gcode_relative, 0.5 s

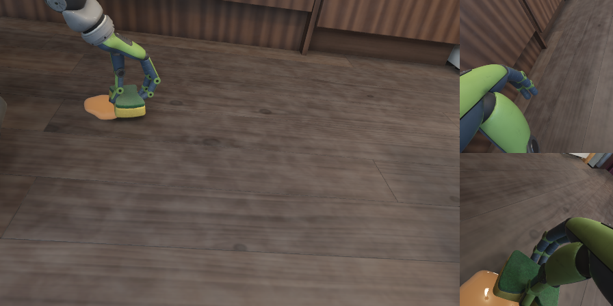R 560 -83 40, 0 0 -100, 92 -40 0, 46, tips 14 10 146, 23 70 144, 7 70 144. L 713 1 280, 0 0 -100, -100 0 0, 118, tips 15 27 141, 23 -110 144, 6 -110 144. Camera 116 -732 452, 65 49 -58, 67 -73 13

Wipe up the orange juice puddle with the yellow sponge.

T1 G91 G1 X-31.8 Y15.1 Z-17.6 A0.0 B0.0 C0.0 S30.6
T1 M100 (index) 0.5 1.7 0.3
T2 G91 G1 X0.0 Y-0.2 Z0.0
